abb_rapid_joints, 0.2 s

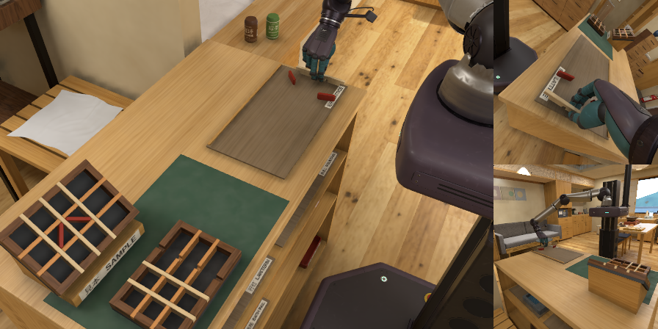R joints 60 95 31 34 -8 82 -138, 448 -379 25, 0 0 -100, 5 100 0, 5, tips 15 37 124, 24 56 125, 7 56 125, -10 41 59, -22 40 54. Torso joints 821. Base. Camera 120 689 810, 32 -61 -73, -88 -47 0
MoveAbsJ [60.4,94.8,30.7,34.0,-8.5,82.4,-138.0], vmax, fine, tool0;
g_MoveTo 4.6;
Set_thumb [15.3,36.6,124.1];
Set_index [23.9,56.2,125.0];
Set_middle [6.8,56.2,125.1];
Set_ring [-10.3,41.4,59.2];
Set_little [-21.6,40.4,53.6];
Set_torso [821.5];
Set_base [0.0,0.0,0.0];

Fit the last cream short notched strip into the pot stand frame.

MoveAbsJ [60.8,93.3,30.8,36.0,-8.4,82.0,-137.5], vmax, fine, tool0;
g_MoveTo 0.0;
Set_thumb [16.1,42.9,122.3];
Set_index [23.3,53.5,124.1];
Set_middle [6.5,53.3,124.0];
Set_ring [-10.5,41.6,59.1];
Set_little [-20.9,40.5,54.1];
Set_base [-0.1,0.0,0.0];
